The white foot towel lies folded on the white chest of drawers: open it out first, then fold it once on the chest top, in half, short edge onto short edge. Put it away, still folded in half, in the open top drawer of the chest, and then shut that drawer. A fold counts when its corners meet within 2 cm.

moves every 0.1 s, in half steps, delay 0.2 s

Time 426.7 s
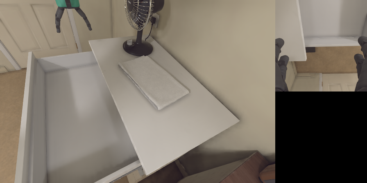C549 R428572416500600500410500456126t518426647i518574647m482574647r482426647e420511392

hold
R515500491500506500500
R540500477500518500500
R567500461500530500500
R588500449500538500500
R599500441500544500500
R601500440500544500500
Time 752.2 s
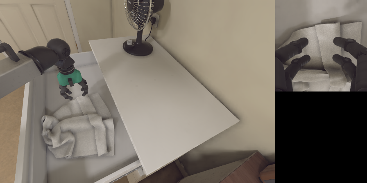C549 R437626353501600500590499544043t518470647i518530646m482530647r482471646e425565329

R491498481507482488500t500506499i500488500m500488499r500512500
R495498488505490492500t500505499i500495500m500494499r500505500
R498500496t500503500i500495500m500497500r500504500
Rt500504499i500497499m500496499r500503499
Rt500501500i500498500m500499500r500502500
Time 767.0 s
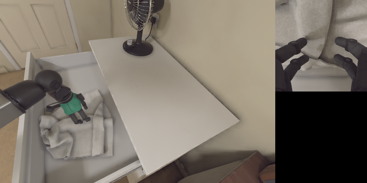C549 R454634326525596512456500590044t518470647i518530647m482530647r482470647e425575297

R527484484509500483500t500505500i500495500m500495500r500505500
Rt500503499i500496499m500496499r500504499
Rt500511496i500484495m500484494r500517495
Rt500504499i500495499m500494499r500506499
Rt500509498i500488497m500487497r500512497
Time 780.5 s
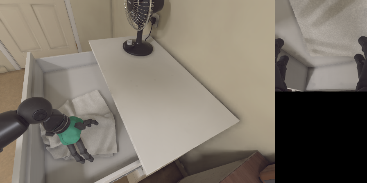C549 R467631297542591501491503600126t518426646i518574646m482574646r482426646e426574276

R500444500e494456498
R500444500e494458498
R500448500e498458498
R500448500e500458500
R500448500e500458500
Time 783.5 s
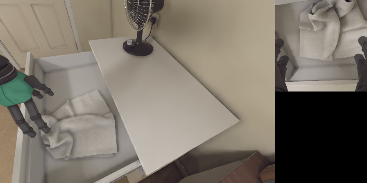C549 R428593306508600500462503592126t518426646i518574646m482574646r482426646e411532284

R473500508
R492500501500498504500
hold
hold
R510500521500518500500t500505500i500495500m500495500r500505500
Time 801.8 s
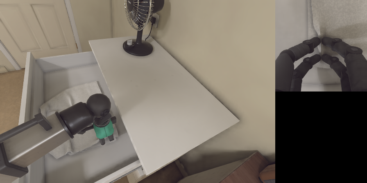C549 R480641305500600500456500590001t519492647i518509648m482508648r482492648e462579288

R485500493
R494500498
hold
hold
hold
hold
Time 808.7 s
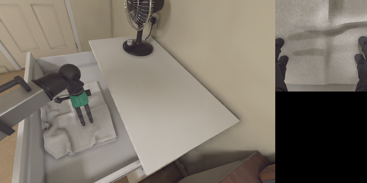C549 R448641337500600500453500588126t519426647i518574646m482574646r482426646e435580316

R500506500
R500508500
R500508500
R500510500
R500510500
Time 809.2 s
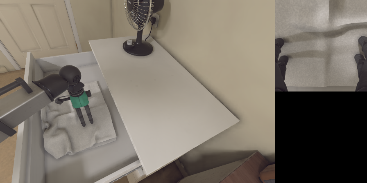C549 R448643337500600500453500588126t519426647i518574646m482574646r482426646e435582316

R500508500
R500500500
Ri500499501m500499501r500501501
hold
hold
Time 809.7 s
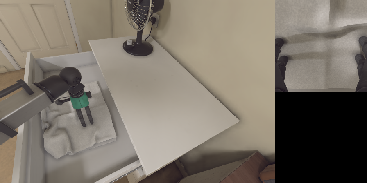C549 R448644337500600500453500588126t519426646i518575646m482575646r482425646e435583316

hold
R510500505m500499501
R521500512500502500500r500501501
R533502517m500498501
R539500519500502500500t499501501i500498501r500502501
R542502521500504500500m500497501
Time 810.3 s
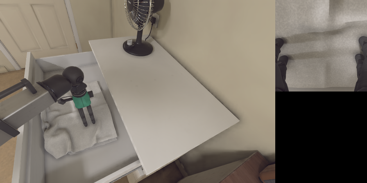C549 R452644339500600500454500589126t519426646i518575646m482575647r482425647e438583318

R542502521m500497500r500503500
R535500517500502500500t499501500
R525500512
R513502507
R506502504
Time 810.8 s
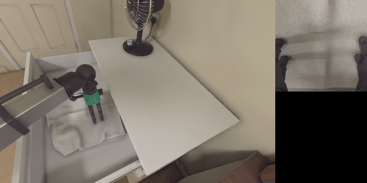C549 R461644343499600500456500590126t518426647i518574647m482573646r482426646e447583323

hold
Ri500498500m500499501
hold
R502498502t500502500
R502492502t500502501r500501501e500490500
R502482502e500480500
R500470500t501501501r500501501e500470500
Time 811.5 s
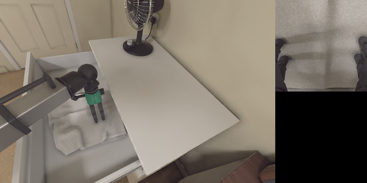C549 R461644344500600500456500590126t518426646i518574646m482574647r482426646e448582323

R500458500t501499500i500501500m500501500r500499500e498462500
R500450500e498458500
R500442500e500456500
R500442500e498458500
R500444500e500458500
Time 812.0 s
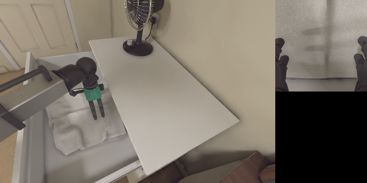C549 R461634344500600500456500590126t519426647i518574646m482574647r482426647e448571323

R500442500e498458500
R500444500e498458500
R500444500e498458500
R500442500e498458500
R500444500e500458500
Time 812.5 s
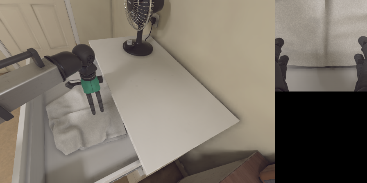C549 R461621344500600500456500590126t519426647i518574646m482574647r482426647e448559323

R500444500e500458500
R500444500e500458500
R500444500e498458500
R500446500e498458500
R500444500e498458500
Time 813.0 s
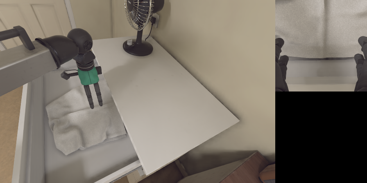C549 R461609344500600500456500590126t519426647i518574646m482574647r482426647e448546323

R500446500e500458500
R500454500e500458500
R500466500e500466500
R500484500e500484500
hold
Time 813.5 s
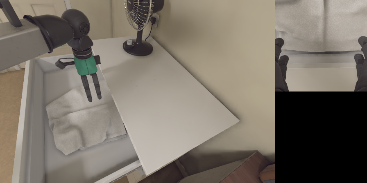C549 R461597344500600500456500590126t519426647i518574646m482574647r482426647e448534323

hold
R500500500
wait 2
R473500490
R444500478
R416498465
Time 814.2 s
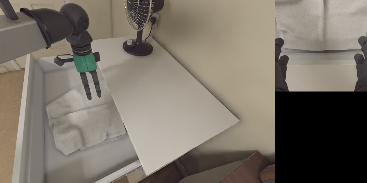C549 R461596344500600500456500590126t519426647i518574646m482574647r482426647e445534322

R399500458
R389500453
R391500453
R391500455
R395500458
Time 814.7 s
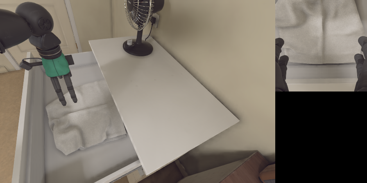C549 R435596333500600500456500590126t519426647i518574646m482574647r482426647e420534309

R416500465
R444500476
R473500490
R492500497
hold
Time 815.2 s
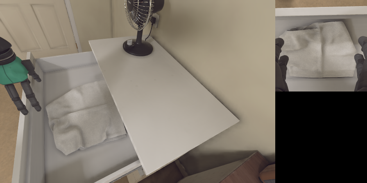C549 R412596323500600500456500590126t519426647i518574646m482574647r482426647e403534300

hold
R501500508500518500500t500508500i500491500m500492500r500509500
R501500518498538498500t500512500i500488500m500488500r500512500
R500500526498556496500t500510499i500489499m500490499r500511499
R500500530498568496500t500508499i500489499m500490499r500510499
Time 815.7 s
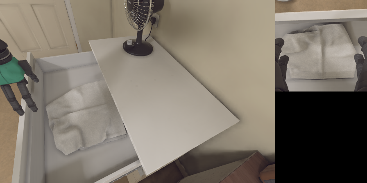C549 R412596324500600500465500594122t519431647i518568647m482569648r482431647e403534302

R502500532500572496500t500506500i500488500m500490500r500511500
R501500534500574496500t500505500i500487500m500488500r500512500
R501500534500574494500t500506500i500487500m500488500r500512500
R501500534500574494500t500507500i500487500m500489500r500512500
R500500532502574494500t500508500i500487500m500488500r500512500
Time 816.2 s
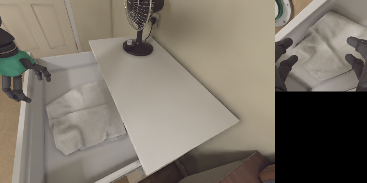C549 R413596333503600498530501595090t519444647i518549646m482551647r482449647e402534312

R500498532502574494500t500509500i500489500m500488500r500512500
R502498532502574494500t500509500i500495500m500490500r500505500
R501500534502574494500t500509500i500497500m500495500r500505500
R502500532503574492500t500510500m500497500
R502500532505574492500t500503499i500494499m500494499r500507499
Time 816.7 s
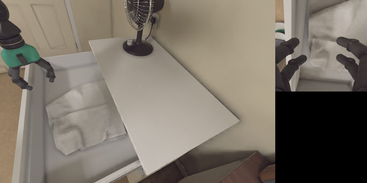C549 R413595342507600496585497552062t519457647i518535646m482535647r482464647e401534322

R499500534505574492500t500511498i500480496m500480496r500520496
R501498534505574492500t500502500i500498500m500497500r500503500
R501500534507574492500t500513498i500489497m500489497r500511497
R502498530507572492500t500499501i500511502m500511502r500490502
R500498524505556492500
